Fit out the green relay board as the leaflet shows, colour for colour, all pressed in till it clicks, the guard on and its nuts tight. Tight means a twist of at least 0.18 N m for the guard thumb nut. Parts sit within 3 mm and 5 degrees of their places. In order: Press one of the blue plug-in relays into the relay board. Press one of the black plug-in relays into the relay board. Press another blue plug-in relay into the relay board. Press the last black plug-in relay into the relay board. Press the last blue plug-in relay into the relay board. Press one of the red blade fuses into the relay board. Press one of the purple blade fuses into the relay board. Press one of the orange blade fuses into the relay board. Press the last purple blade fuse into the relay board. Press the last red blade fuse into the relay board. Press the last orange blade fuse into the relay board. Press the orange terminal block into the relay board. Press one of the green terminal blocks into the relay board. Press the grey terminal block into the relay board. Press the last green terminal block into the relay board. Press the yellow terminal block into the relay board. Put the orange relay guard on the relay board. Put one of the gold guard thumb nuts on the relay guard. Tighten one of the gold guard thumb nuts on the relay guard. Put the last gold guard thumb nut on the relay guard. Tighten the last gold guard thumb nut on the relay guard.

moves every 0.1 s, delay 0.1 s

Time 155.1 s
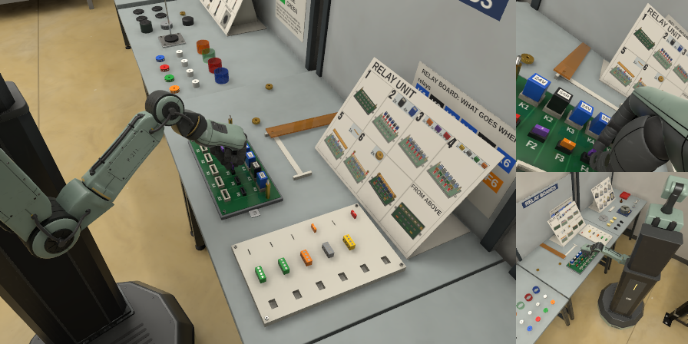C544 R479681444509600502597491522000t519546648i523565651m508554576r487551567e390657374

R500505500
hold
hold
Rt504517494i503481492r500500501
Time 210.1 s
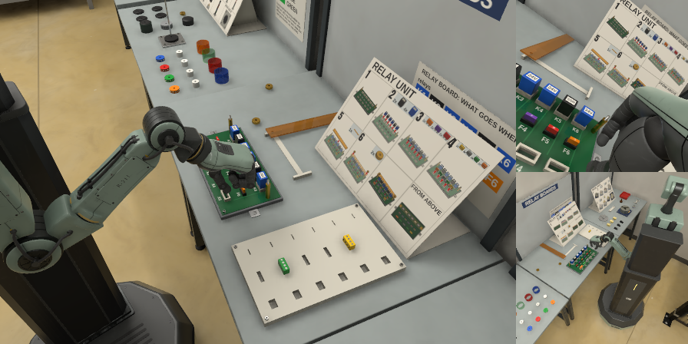C544 R484672413506600503596494527012t519534649i521578650m508552589r487548579e386658366

R526502456
R526502457499501500500
R527503457
R526505457
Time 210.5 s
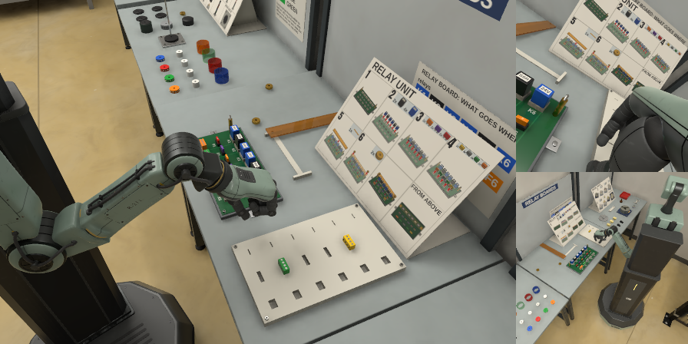C544 R496672393505600503596494526012t519534649i521578650m508552589r487548579e390658365

R525507457499500500500
R524509460
R519512469
R512516479
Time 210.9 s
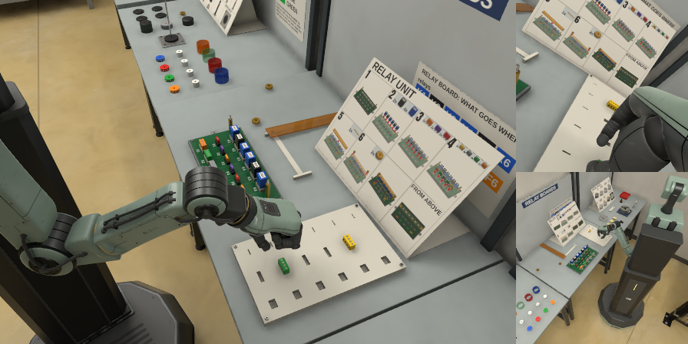C544 R507675374505600502596495527012t519534649i521578650m508552589r487548579e399656363

R505518489
R501517497
R500511500499501500500
R500504501
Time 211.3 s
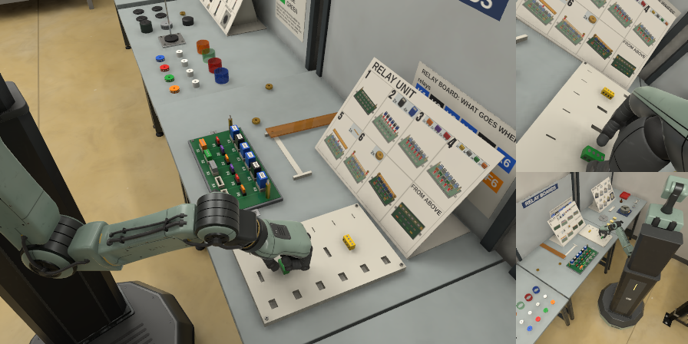C544 R510683368505600502596495527012t519534649i521578650m508552589r487548579e399656362

hold
hold
Rt500501500i500499500
Rt500505500i500496500
hold
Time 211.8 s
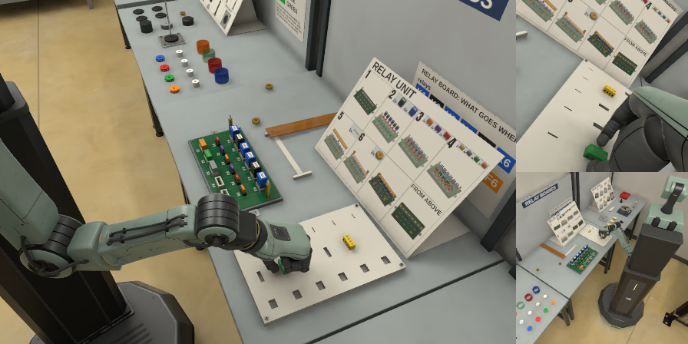C544 R510684368505600501596495526011t519535649i521578650m508552589r487548579e399656362

Rt500504500i500495500
Rt500504500i501495500
Rt500504500i501495500
Rt500504500i501495500
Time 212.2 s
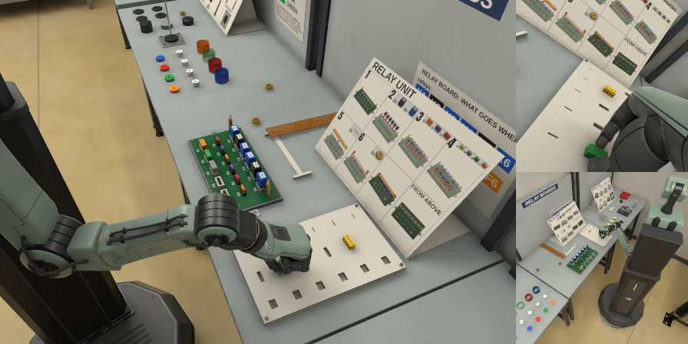C544 R510684368505600501596495526004t520540649i521573650m508552589r487548579e399656362

Rt500504499i500496499
Rt501515495i502485495m500500497r500501498
Rt503526490i505475489m500500496r500500496
R500499500t503529488i505472487
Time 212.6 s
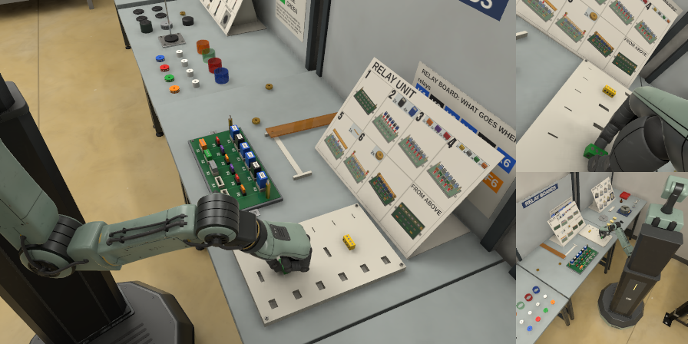C544 R510684368505600501596495526000t519542649i521570650m508552589r487548579e399656362

R500494500t503529488i502471486m500500496r500500497
R499487502t503529488m500500496r500500497
R495482509m500500496r500500497
R489481518t509528489i502472487m500500496r500500497
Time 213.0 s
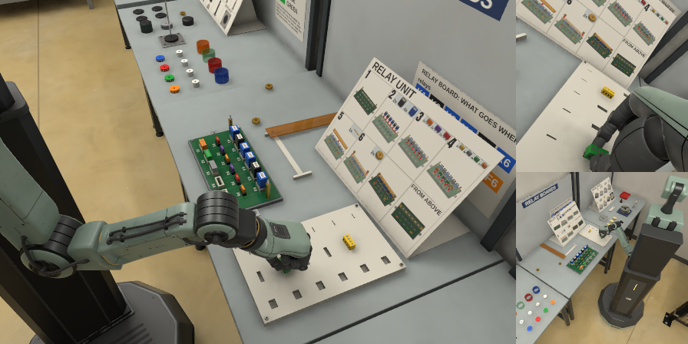C544 R510681368505600501597495526000t516544648i525569650m508552583r487549574e399656362

R481484529t511528489m500500496r500501497
R475487539
R473490544501500499500t513529489i505473488m500501497r500501497
R472494544
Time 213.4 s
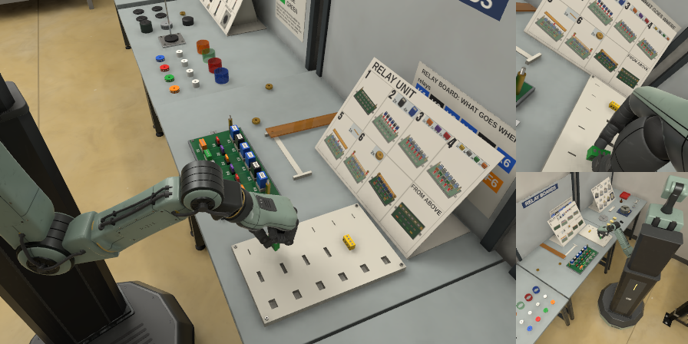C544 R502674381505600501597495526000t515543648i522569650m508552579r487549571e395657364

R472496544
R472496544501499500500t510530488i505473488m500501499r500502499
R472497545
R472499545
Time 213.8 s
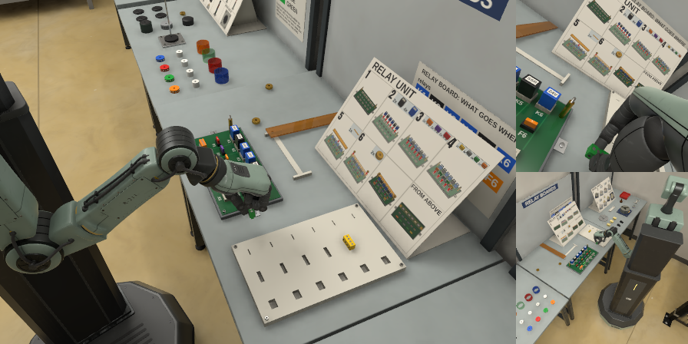C544 R490671401506600501596493526000t519543648i522569650m508554577r487550568e387658365

R472501545
R473502544501500500500
R474506541
R476510537501499500500
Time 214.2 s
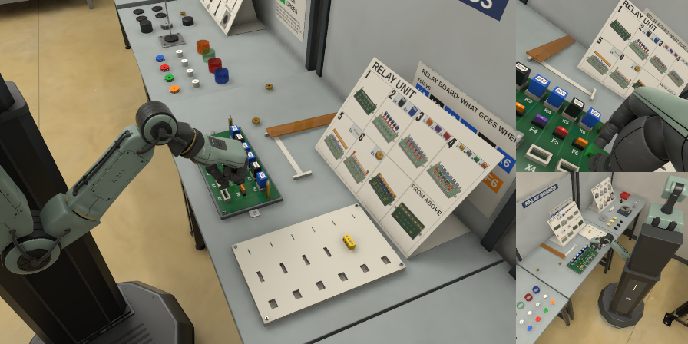C544 R478671421507600502596493526000t519543648i523569650m508554576r487552568e384658366

R484513525
R492514513
R497509505
hold
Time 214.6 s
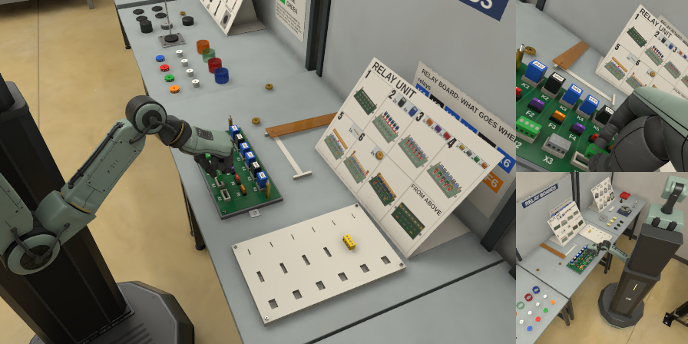C544 R471677433508600502596492526000t519543648i523569650m508554576r487552568e382658365

hold
Rt509530487r500500499
R500501500
R501502500501499501500
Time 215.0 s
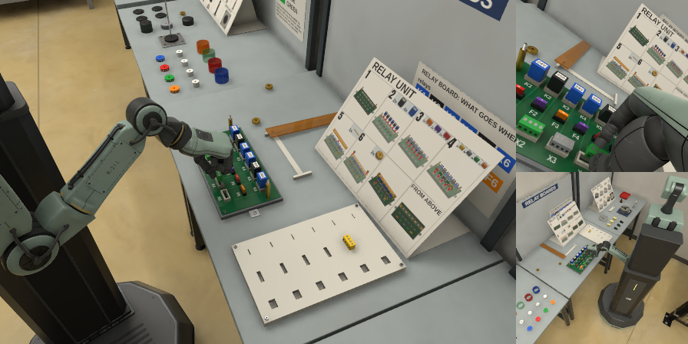C544 R470677433507600503596492526000t519543648i523569650m508554576r487552568e382658365

R501503501
R501505501
R500507500
R500507499
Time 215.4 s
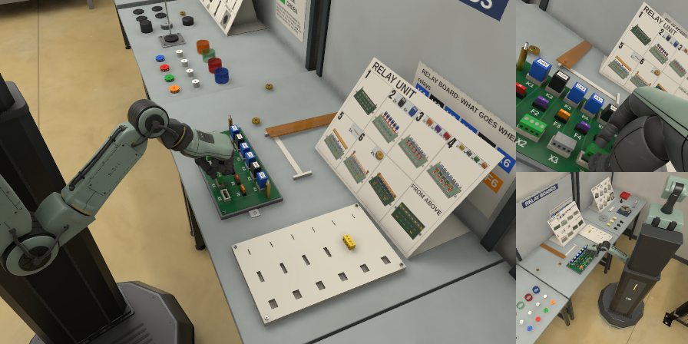C544 R471679434506600503596493527000t520543648i523569650m508554576r487552567e382658365

R500507500
R500510500
R500513500500500501500
R499515501t504529488i504471487
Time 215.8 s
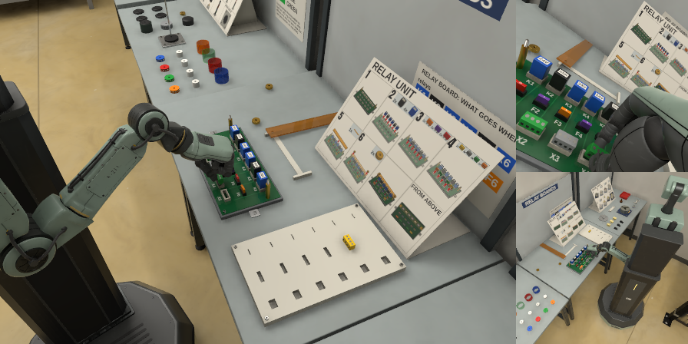C544 R471680433507600504596492527000t519543648i523569650m508554576r487552567e381658364

R500511500
R500507499
R501503499
R501500499
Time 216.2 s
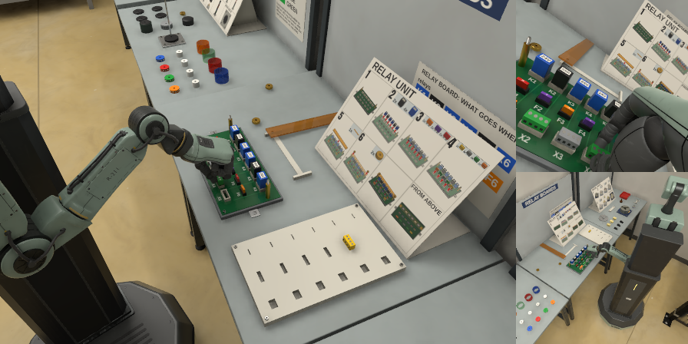C544 R470682434507600505596492527000t518543648i522569650m508554576r487552567e381658364

R501499499
R500499499
hold
R501499499
hold
Rt504522492i504478491
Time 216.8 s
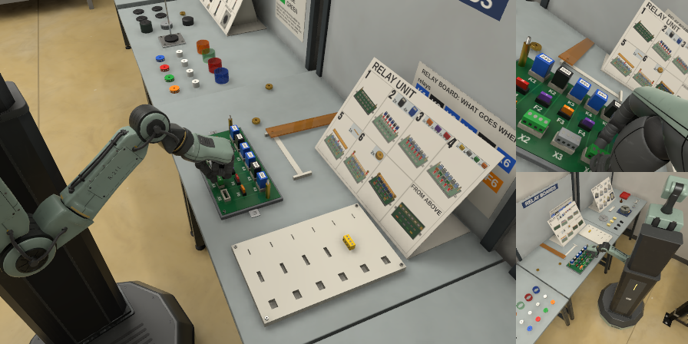C544 R470682434506600504596493527000t518543648i522569650m508554576r487552567e381658364

Rt501508498i501492498
Rt499500500i499500500
Rt499500500i497501500
Rt499500499
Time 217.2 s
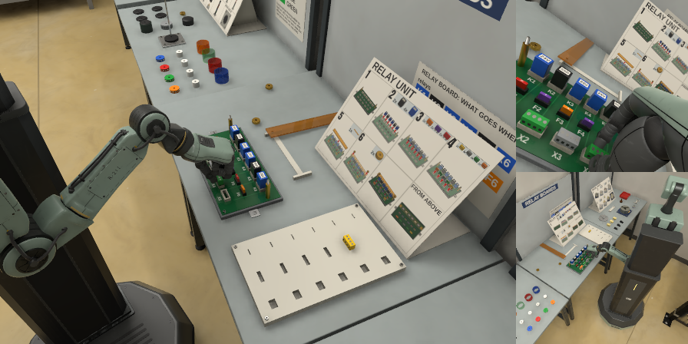C544 R471682434506600504596493527002t518541649i523570651m508554576r487552567e381658364

Rt500500499i500501499
Rt500498499i500503499
Rt501494500i499507499m500499503r500499504
Rt501493500i498507500m500499504r500498506
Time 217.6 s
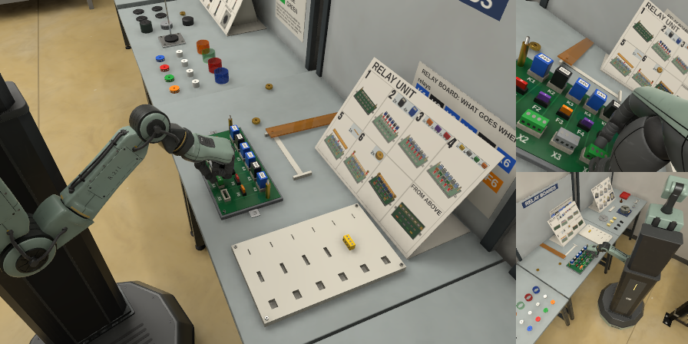C544 R471682433506600504596493527004t518540648i522572650m508554576r487552567e381658364

Rt501496501i498504501m500499509r500499506
R500498500m500499505r500499507
R499489500m500500503r500499506
R501480499m500500503r500499505
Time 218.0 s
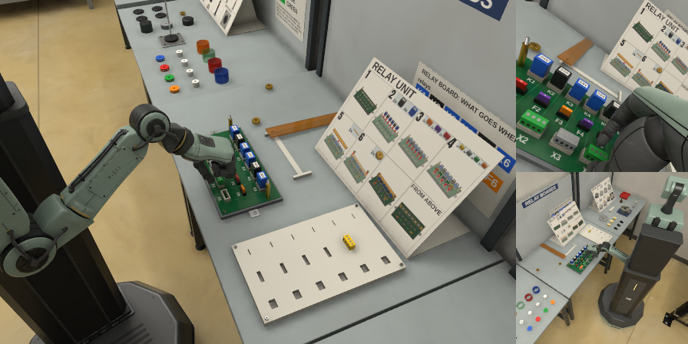C544 R471681433506600504596493527012t519534649i520578651m508553584r487549576e381658364

R509475495r500499503
R519475489
R530479482m499500503
R539485475499500500500
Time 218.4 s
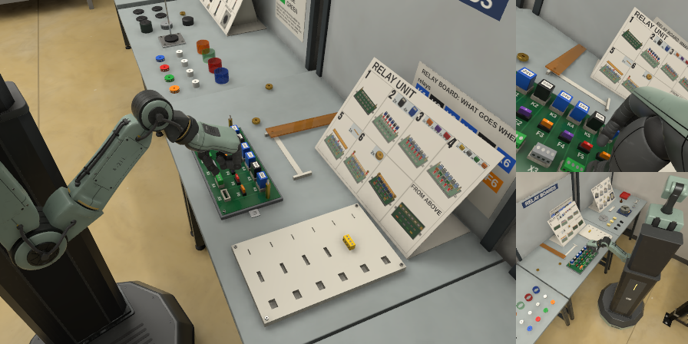C544 R476670430506600504596493527012t519534649i520578651m508552586r487548580e386658368

R544490472
R545493472499501500500m500500502
R545495472m500500501
R545497472
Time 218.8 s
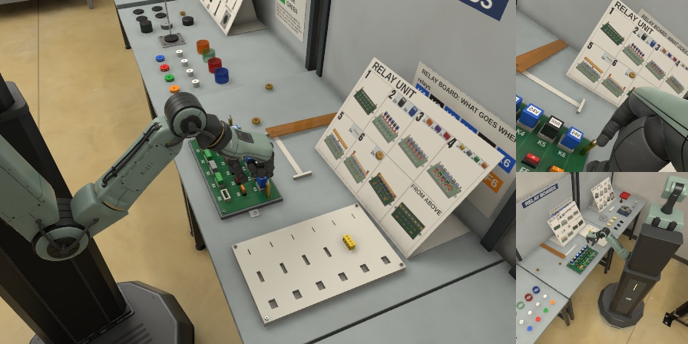C544 R496666417505600503596494527012t519534649i520578651m508552589r487548580e397656372

R544499472
R544500472499500500500
R544501473t501500500
R545503473
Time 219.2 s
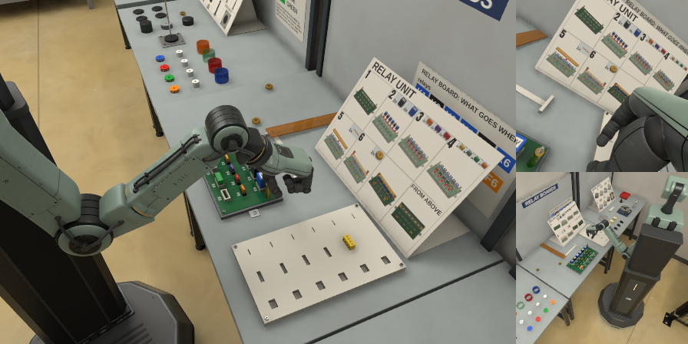C544 R516666405504600502596495527012t519534649i520578651m508552589r487548580e411653372

R544505472499501499500
R544507472
R543510473
R541514475
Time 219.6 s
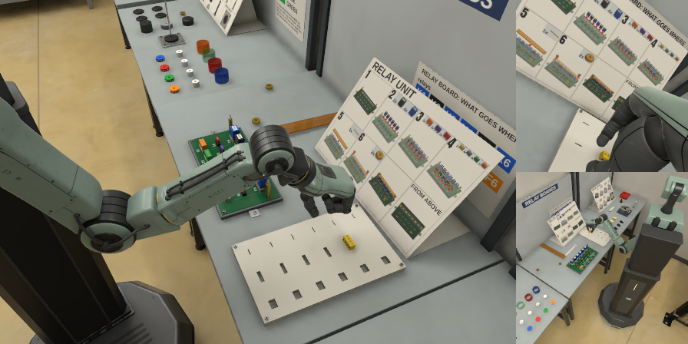C544 R533668393504600502596496527012t520534649i520578651m508552589r487548580e425647369

R533520480
R522525487
R511523494
R502519499
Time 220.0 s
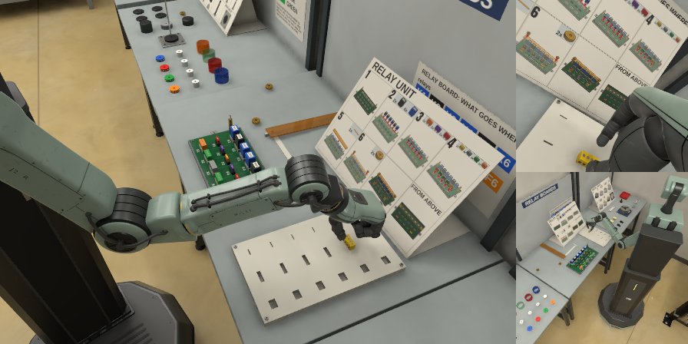C544 R548676384504600502596496527012t520534649i520578651m508552589r487548580e435642366

R499516501
R499513501
hold
R499502501
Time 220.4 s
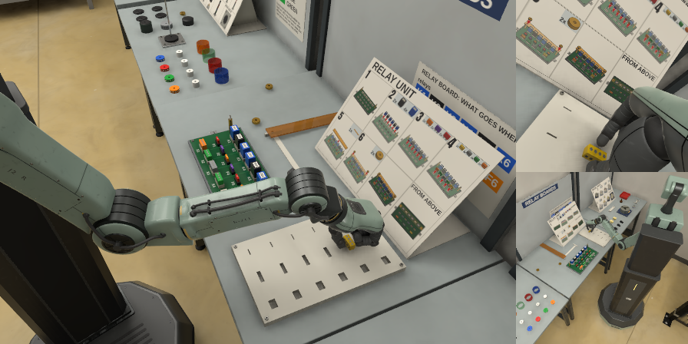C544 R549683383505600501596495526012t520534649i520578651m508552589r487548580e434643366

hold
hold
R500500500t500502500i501496500
Rt500506500i501493500
Ri501493500
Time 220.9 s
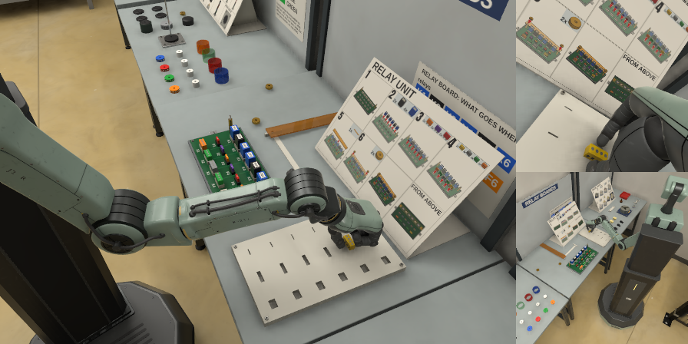C544 R548684384505600501596495526011t520534649i521577651m508552589r487548580e433643366

Rt500505500i501493500
Rt500505500i501493500
Rt500501499i500497499
Rt501512496i502488495m500500498r500500498
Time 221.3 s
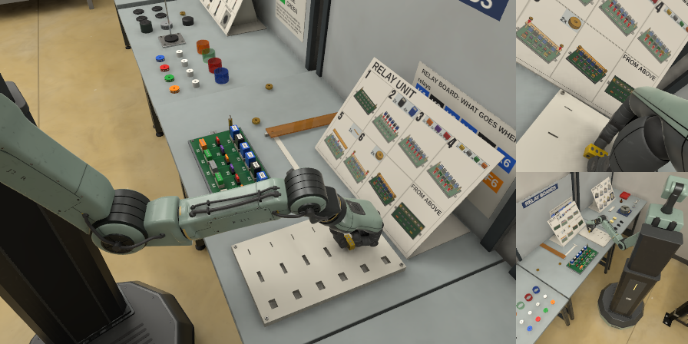C544 R548684384505600501596495526002t520540649i522570651m508552589r487548580e433643366

Rt502523491i504478490m500500496r500500496
R499499500t503531488i505471487
R499493500m500500496r500500496
R498487501t503528489m500500496r500500497
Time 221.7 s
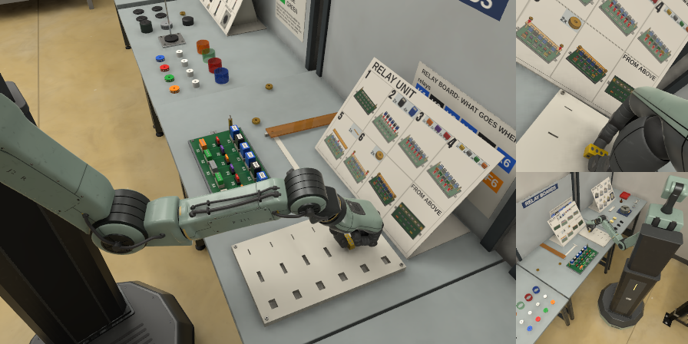C544 R548684384505600501596495526000t520542648i523568650m508552586r487548576e433643366

R492483504i504471486r500500497
R483483509t505528488m500500496r500501497
R471485515
R462488519t505528489m501500496r500501497
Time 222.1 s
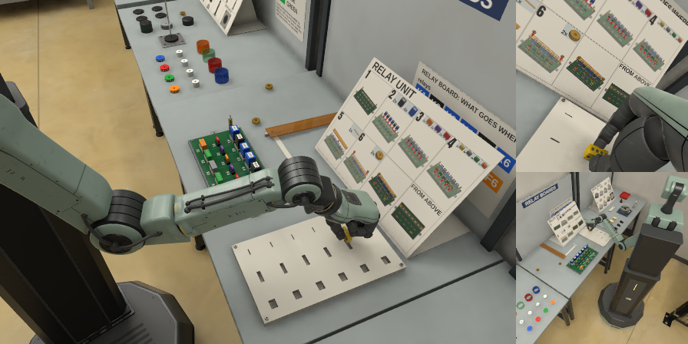C544 R545677386505600501596495526000t519542648i522568650m508552582r487549573e431645367

R457491522
R455493522500500500500m500501497r500501497
R455495523
R455497523
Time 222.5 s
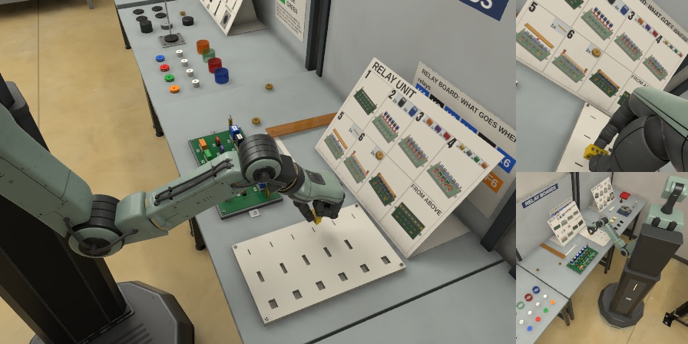C544 R526673395506600501596493526000t519542648i522568650m509553578r487550569e417651369

R455498523501500501500t506528489i505472487m500501499r499502499
R455498523
R455499522
R455501522
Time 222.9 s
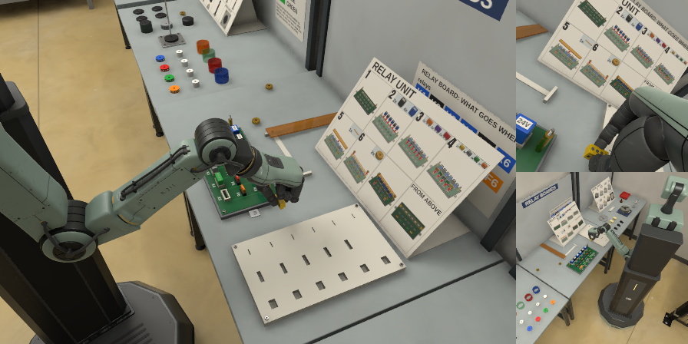C544 R507671405507600502596493526000t519542648i522568650m508554576r486552567e402656370

R455502523
R455504523501499500500
R458507521
R463510519
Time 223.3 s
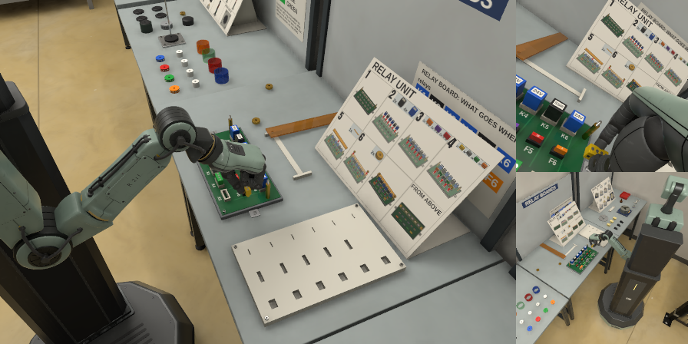C544 R487672416507600502596492526000t519542648i522568650m508554576r486552567e388658367

R476513513
R488514506
R496509502
hold
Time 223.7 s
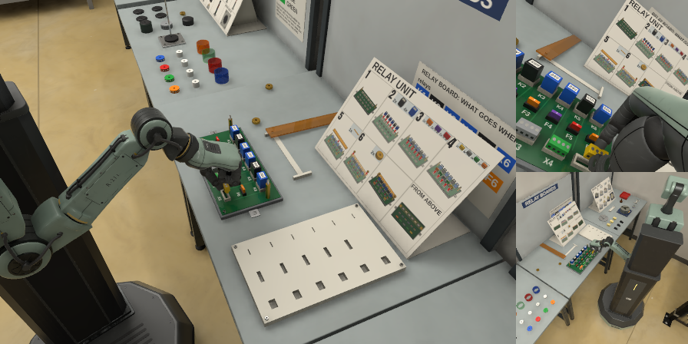C544 R475677422507600503596492526000t519542648i522568650m508554576r486552567e380658363

hold
hold
R501502500500500501500
R501504501500500502500
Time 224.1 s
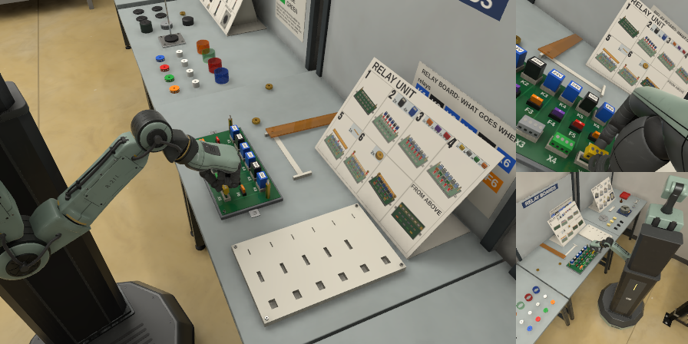C544 R475678422507600503596493526000t519542648i522568650m508554576r486552567e379658363

R501505501
R500506500
R499507499
R500508500
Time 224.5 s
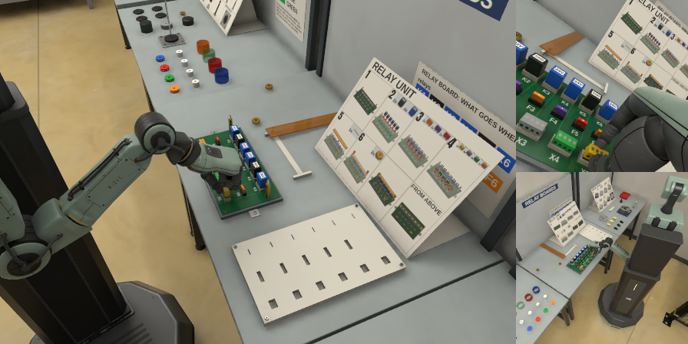C544 R475680422505600503596495526000t519542648i522568650m508554576r486552567e380658363

R500508500
R500508500
R500509500
R500511500
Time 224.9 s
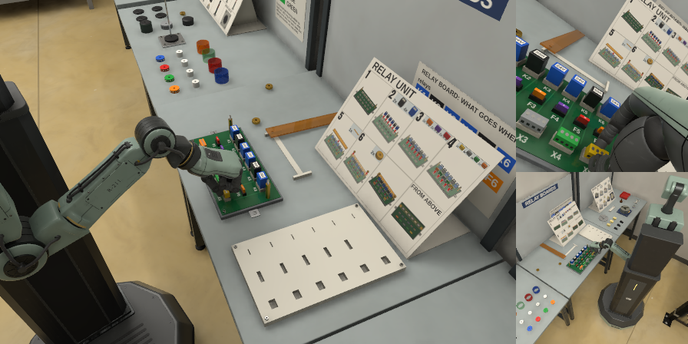C544 R475682422506600503596494526000t519542648i522568650m508554576r486552567e379658362

R500507500
R499502500t504528489
R500500501
R500498500
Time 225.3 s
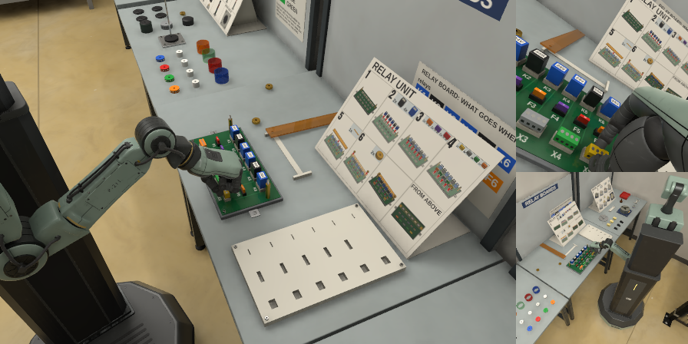C544 R475682422505600503596494526000t519542648i522568650m508554576r486552567e379658362

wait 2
Rt502515495i503485494
Rt500501500i500500501
Rt500499500i500501500
hold
Rt500500499i500500499
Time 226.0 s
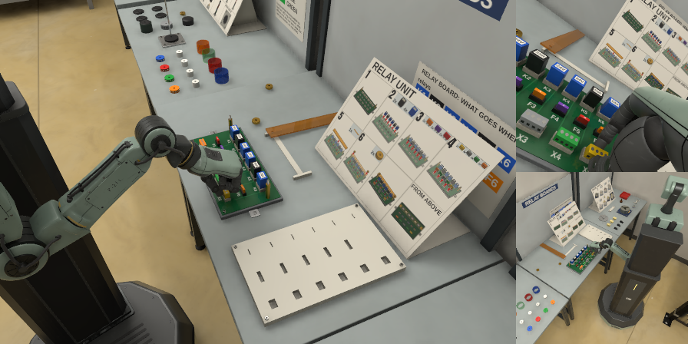C544 R475682422505600503596494526003t519540649i522571651m508554576r486552567e379658362

Rt501499499i500500499
Rt500496500i499505500m500500501r500500501
Rt501493500i499508499m500501504r500498505
Rt501495501i499507500m500498508r500499506
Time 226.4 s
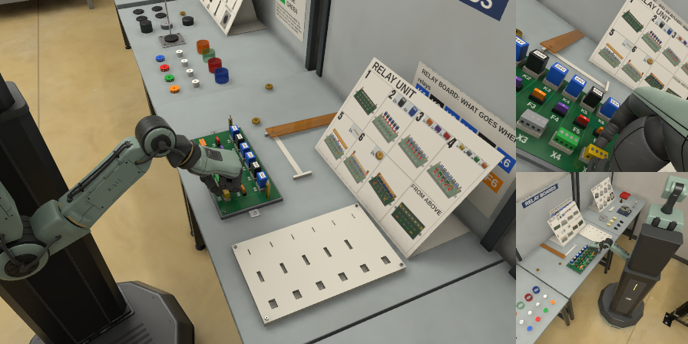C544 R475682422505600503596494526005t519539648i521572650m508554576r486552568e379658362

Rt500498501i499503500m500496507r500499506
R500496500m500499507r501499506
R500489500t500501500i500499500m500500506r501498505
R501483495500502500500r501498504
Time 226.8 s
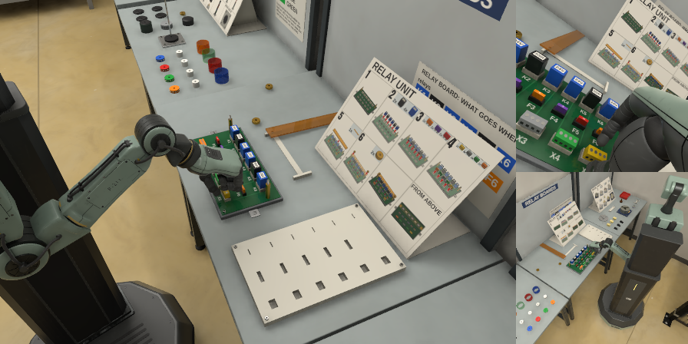C544 R475680422505600503596494526012t519534649i520578650m508552586r486550576e379658362

R504478486499506500500r500499503
R507477475499510501500
R510479464500514501500
R513483457500517501500
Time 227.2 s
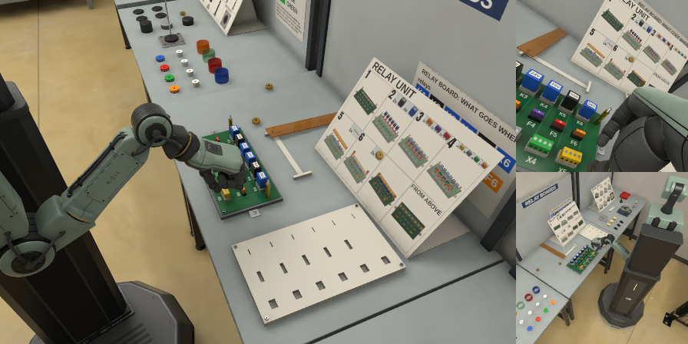C544 R478671414505600502599495515011t519535649i521578650m508552589r487548580e382658364

R513486456499518501500
R513488456499517501500
R513489456499517501500
R513490456499518501500
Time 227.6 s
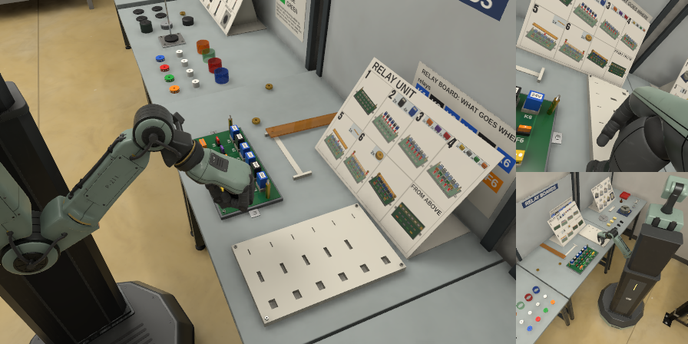C544 R483665394504600502599496489011t519535649i521578650m508552589r487548580e384658365

R513491456498518501500
R513492456498518501500
R513492456499518501500
R513493456499518501500
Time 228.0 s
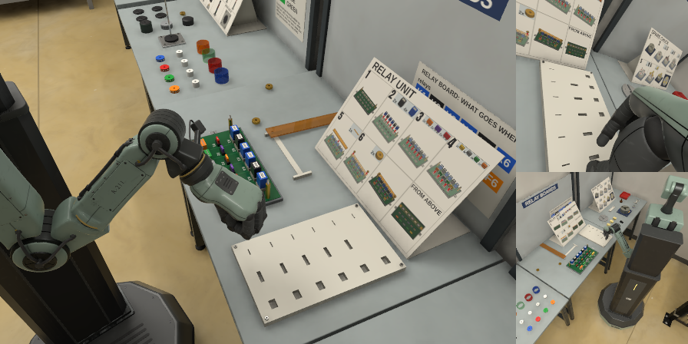C544 R488661374503600500593498462011t519535649i521578650m508552589r487548580e391657366

R513494455499518500500
R513495455499518500500
R513496456499518501500
R514496456499518501500
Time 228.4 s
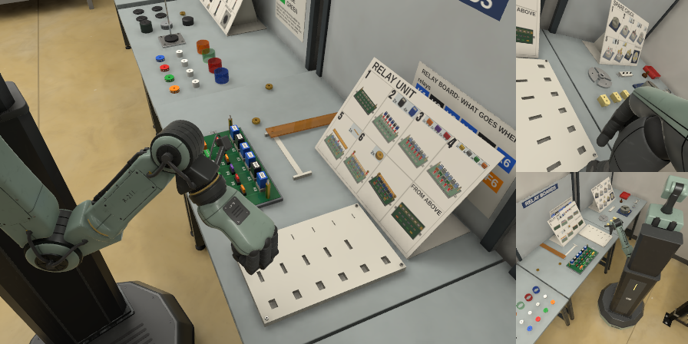C544 R494658354502600500579499439011t519535649i521578650m508552589r487548580e399656365

R514496456499517501500
R513498455499517500500
R513500455499518500500
R512502457499518501500
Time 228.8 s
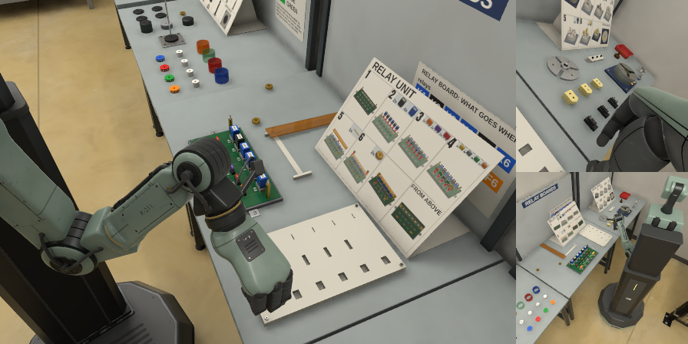C544 R499657335501600500560500420011t519535649i521578650m508552589r487548580e409654362

R512505459500517500500
R510509466500513500500
R507513477499509500500
R504512488499505500500
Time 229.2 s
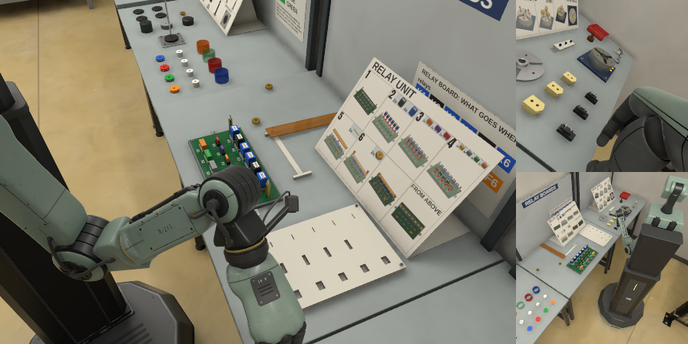C544 R504660318500600501540501409011t519535649i521578650m508552589r487548580e418651357

hold
hold
hold
B498500502
